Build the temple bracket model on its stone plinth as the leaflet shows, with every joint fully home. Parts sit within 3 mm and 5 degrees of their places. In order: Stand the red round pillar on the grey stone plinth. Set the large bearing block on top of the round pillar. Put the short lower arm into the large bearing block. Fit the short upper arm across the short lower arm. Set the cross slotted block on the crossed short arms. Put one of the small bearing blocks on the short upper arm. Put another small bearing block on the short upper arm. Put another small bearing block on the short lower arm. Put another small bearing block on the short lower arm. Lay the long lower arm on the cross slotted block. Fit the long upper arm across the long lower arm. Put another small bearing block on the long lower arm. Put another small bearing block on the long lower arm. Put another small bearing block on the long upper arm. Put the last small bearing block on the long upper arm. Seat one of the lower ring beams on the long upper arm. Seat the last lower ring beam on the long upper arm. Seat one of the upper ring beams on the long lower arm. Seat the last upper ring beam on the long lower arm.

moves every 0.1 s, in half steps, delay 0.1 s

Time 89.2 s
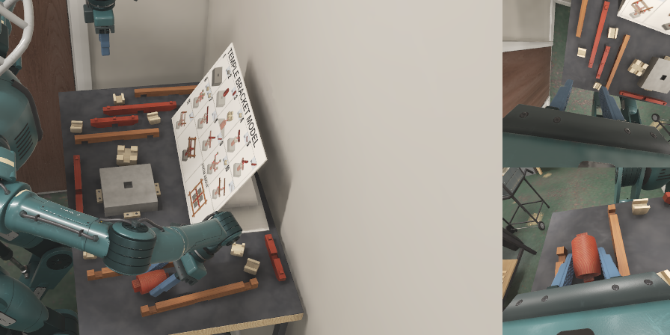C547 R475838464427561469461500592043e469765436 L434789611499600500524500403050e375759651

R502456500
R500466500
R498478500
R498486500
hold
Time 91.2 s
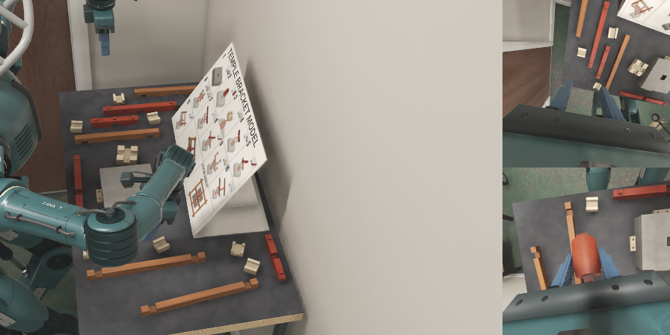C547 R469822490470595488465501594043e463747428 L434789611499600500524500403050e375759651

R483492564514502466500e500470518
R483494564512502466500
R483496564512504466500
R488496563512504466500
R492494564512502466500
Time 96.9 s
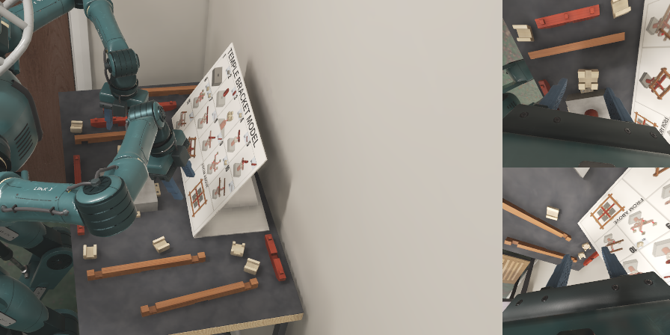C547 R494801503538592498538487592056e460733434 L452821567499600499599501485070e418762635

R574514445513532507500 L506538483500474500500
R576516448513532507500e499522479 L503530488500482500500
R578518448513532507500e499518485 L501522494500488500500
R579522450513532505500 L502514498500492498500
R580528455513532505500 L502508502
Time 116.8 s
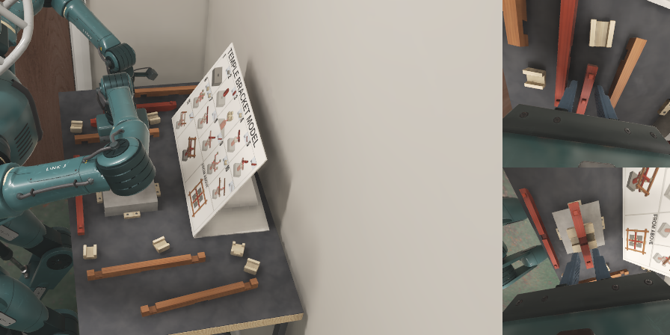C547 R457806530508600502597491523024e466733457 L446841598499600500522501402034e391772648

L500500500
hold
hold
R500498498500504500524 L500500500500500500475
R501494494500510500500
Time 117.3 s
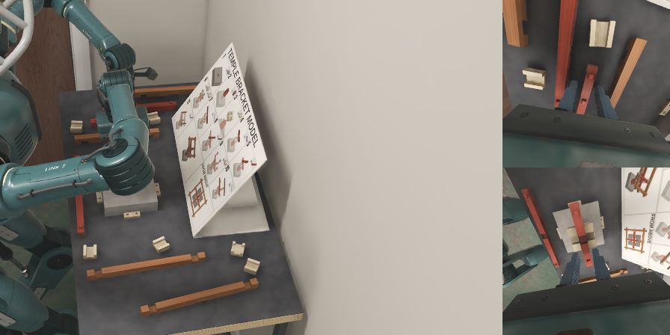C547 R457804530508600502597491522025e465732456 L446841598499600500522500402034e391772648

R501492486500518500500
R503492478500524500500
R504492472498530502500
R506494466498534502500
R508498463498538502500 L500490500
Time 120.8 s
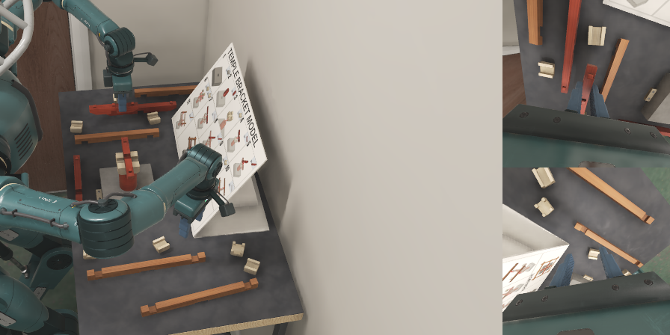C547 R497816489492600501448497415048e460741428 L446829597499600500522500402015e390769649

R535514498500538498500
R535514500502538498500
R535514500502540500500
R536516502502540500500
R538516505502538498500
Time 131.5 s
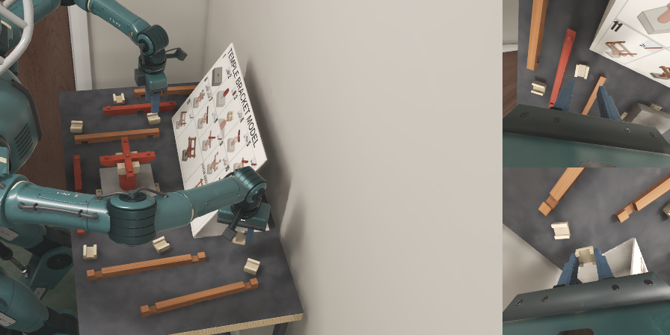C547 R526831494502599510401500517030e470753443 L466827600499600500537501407042e405767643

L500522508500498500500
L502514502
hold
L500502500
hold
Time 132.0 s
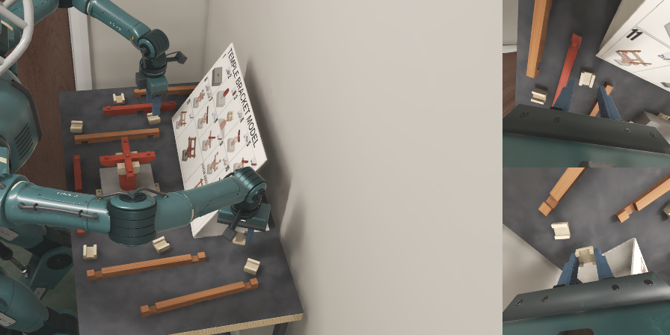C547 R526831494502599510401500517030e470753443 L466832602499600500538500408042e404769644

hold
R496494499500494500500
R491488496500490500500
R479478491500484500500
R466472488500478500500
R452466485500470500500
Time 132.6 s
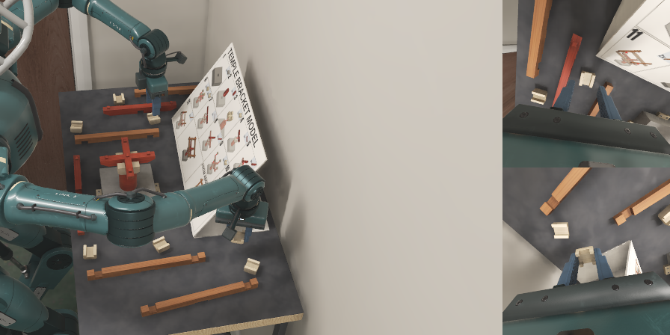C547 R524829493501599510401500511030e469751441 L466832602499600500538500408042e404769644

R444464483500466500500
R439464488500462500500
R433466495500460502500e475476464
R433468499500460502500e476474470
R433468499500462502500
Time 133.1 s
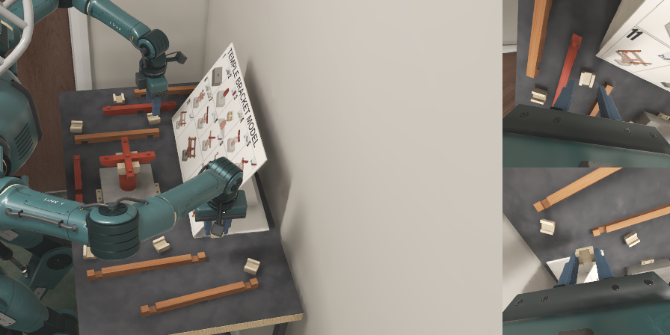C547 R509820490499599510402501479030e463745430 L466832602499600500538500408042e404769644

R432468503500462502500
R431470507500462500500
R431472513500460500500
R434472520500460502500
R437472525500462502500
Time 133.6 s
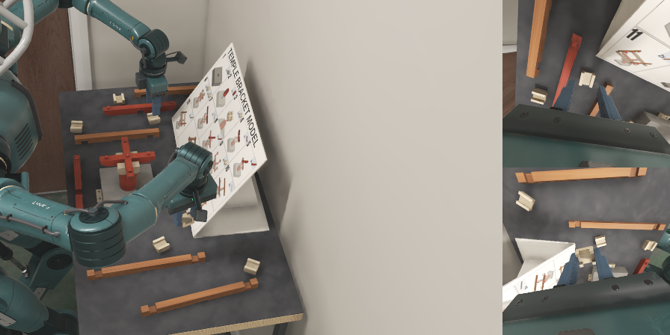C547 R492812492495599509415501447030e457740423 L466832602499600500538500408042e404769644

R438474527500462500500
R438476531500460500500
R439478535500460502500
R442478540500462502500
R445480543500462500500
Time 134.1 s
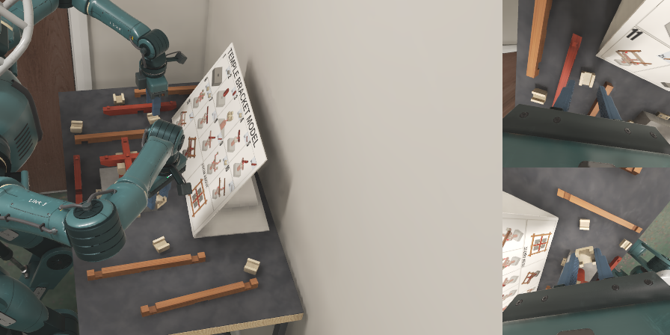C547 R475805499492599506439500421030e457737425 L466832602499600500538500408042e404769644

R449484546500462500500
R450486548500460500500e513480544
R451486552502460502500e513480552
R454486557502462500500
R461486563500462500500
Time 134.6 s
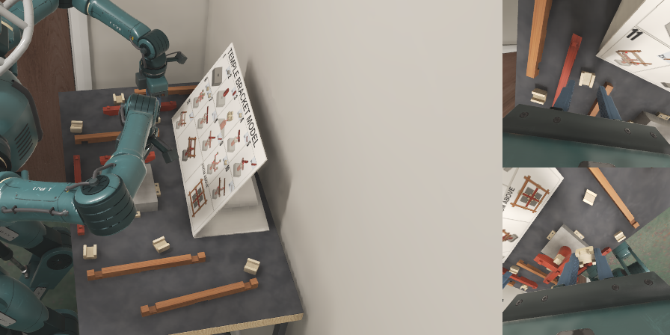C547 R461801511490599503470500404030e460732435 L466832602499600500538500408042e404769644

R466488566500462500500
R473494564500462502500
R478498559502466500500
R486504552502470500500
R492508545502476500500
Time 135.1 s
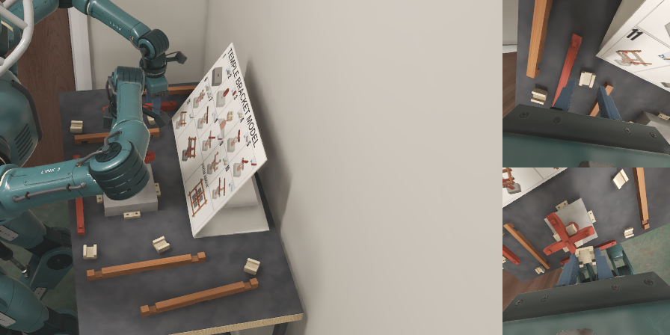C547 R453798527489599499504500400030e464730453 L466832602499600500538500408042e404769644

R497514532500482500500
R500516518500486500500
R500518508
R500518502500496500500
R498514500500496500500
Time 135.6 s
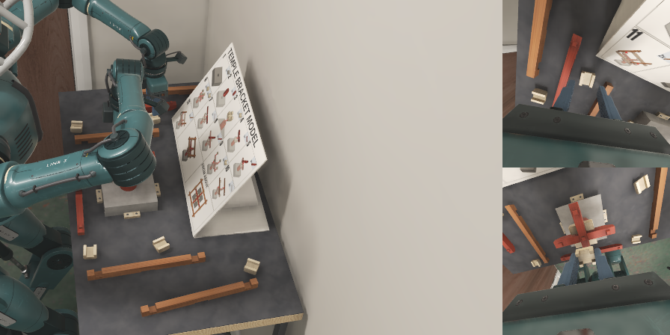C547 R452802534489599498519500402030e466733462 L466832602499600500538500408042e404769644

R498508500500492500500
hold
hold
hold
R504502501
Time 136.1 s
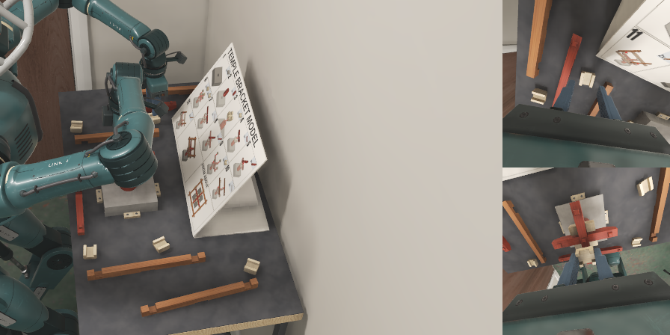C547 R451804534490599498523500403030e466734462 L466832602499600500538500408042e404769644

R518510504
R529516507
R525514506
hold
hold
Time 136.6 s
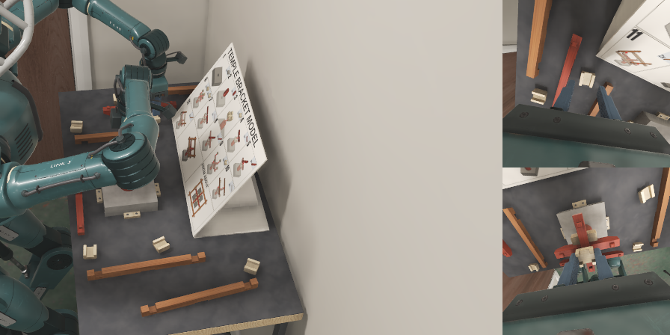C547 R456806535489599497523500403030e467736463 L466832602499600500538500408042e404769644

hold
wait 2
R500508498
R502514498
R500514500
hold
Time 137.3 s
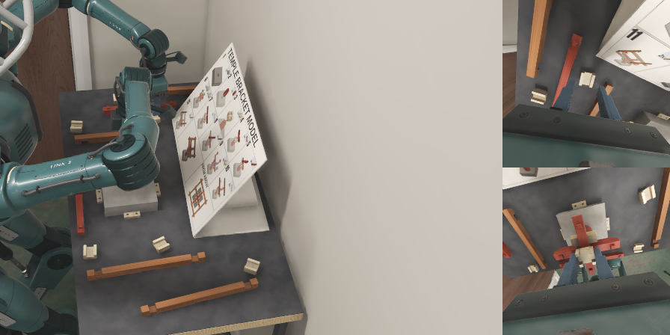C547 R456808535490599498523500403030e467737463 L466832602499600500538500408042e404769644

R500502500
hold
R500500500500500500514
R500500500500500500512 L502508500
L502518500
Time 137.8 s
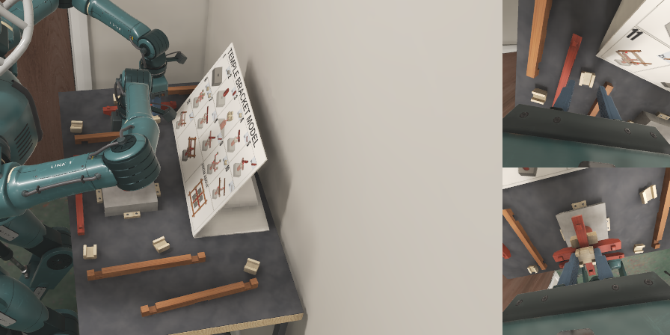C547 R456808535490599498523500403034e467737463 L466832602499600500538500408042e404769644

L502530500
L502538498
R500496500 L502538498
R500488498 L500532500
R500476498 L500522502
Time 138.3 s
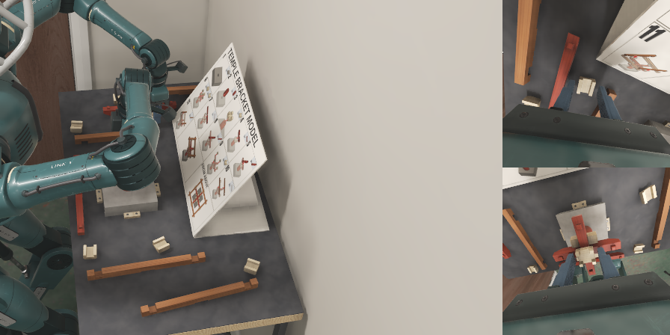C547 R456808535490599498523500403042e467737463 L467840602499600500538500408042e405772643

R502468500 L502516500
R502470502 L502510500
R500476502 L500506500
R498484500
R498488500
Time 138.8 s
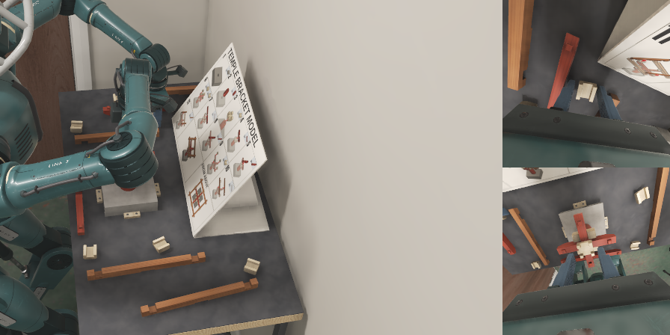C547 R456801535490599498523500403042e466734462 L467843602499600500538500408042e405774643

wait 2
L500500500
hold
R500500500500500500506 L500500500500500500483
R503494495500498500500
R507484487500496498500
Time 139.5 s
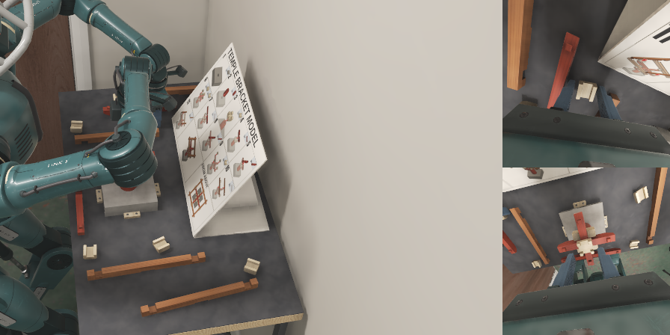C547 R456800535490599498523500403043e466734462 L467843602499600500538500408038e405774643

R515486471500494498500
R525496454500492498500
R535514436501488496500 L500500500500500500493
R542528423501486496500 L500500500500500500504
R546542416501484496500 L500494500
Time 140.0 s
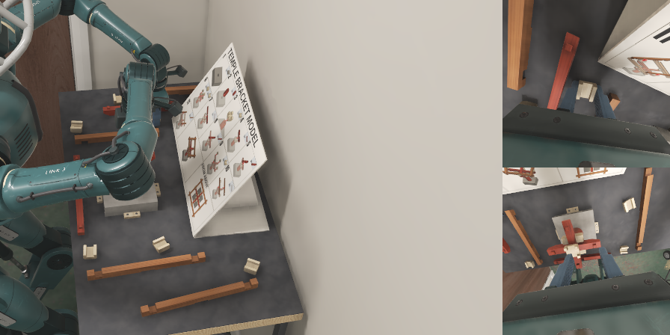C547 R461799526492600498529500404048e466734453 L467843602499600500538500408030e405774643

R546550416501484496500 L500484498e502484500
R543556418501482494500 L502466498e502480500
R540560423501482494500 L502452498
R536566432501484494500 L502452500
R532570442503486497500 L502460500
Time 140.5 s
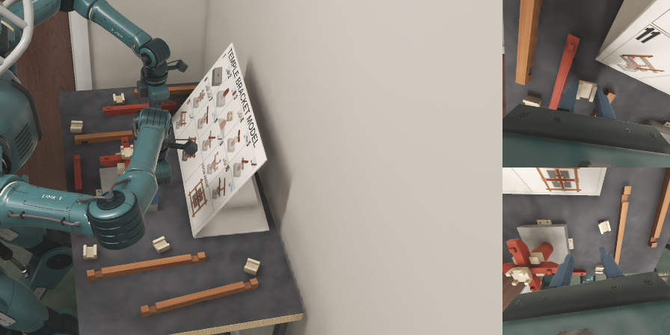C547 R473812505496600498544500410048e464744433 L467837602499600500538500408030e405770643

R527570455503486497500 L500474500
R520566468501488496500 L498484500
R512552484501492496500 L500492500
R507538495500494498500
R504524499500496498500
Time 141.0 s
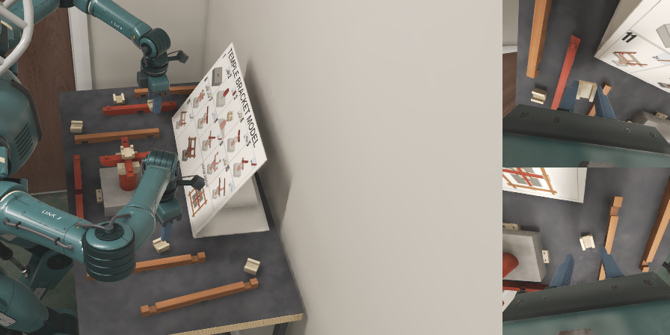C547 R479829495499600500553500415048e462753424 L467831602499600500538500408030e404768643

R500516498
R500508500
hold
hold
hold
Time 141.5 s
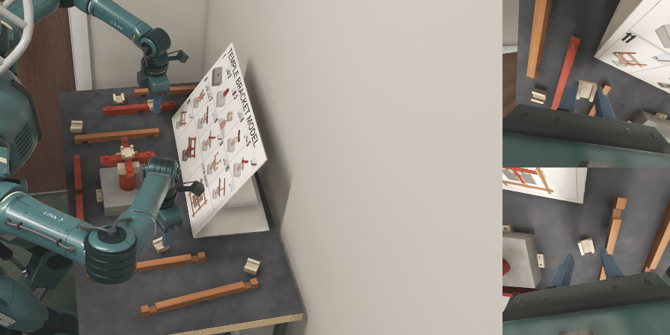C547 R479833494500600500555500416048e462755425 L467830602499600500538500408030e404768643

L499488496
L499474487
L502458472
L504452456500502500500
L506444440500504500500
L508440428500506500500
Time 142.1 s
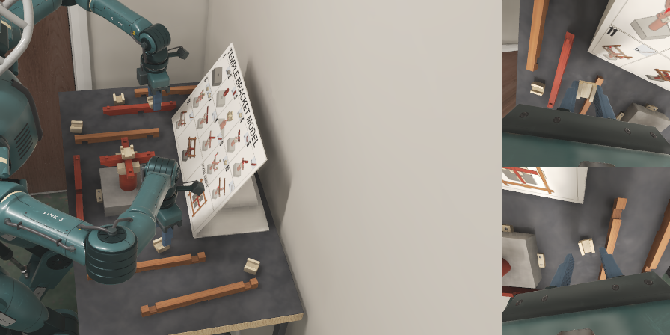C547 R479833495500600500555500416048e462755425 L468822595499600500537500407030e409764641

L509440418500506500500
L508444412500506502500e555470457
L508450410500506502500e557466449
L509452406
L511456400500504500500
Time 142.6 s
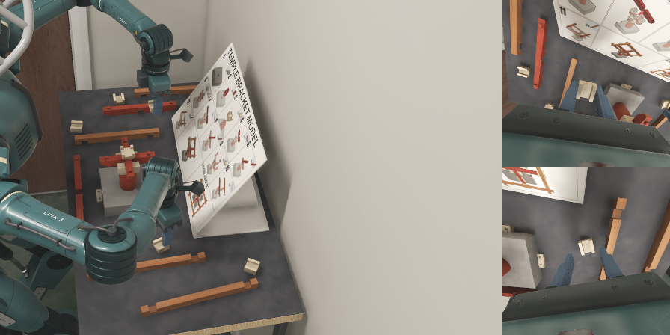C547 R479833495500600500555500416048e462755425 L470808576499600500533501406030e420758632

L511460396500506500500
L513466398500506500500
L512472402498504500500
L509484416498504500500
L505496431
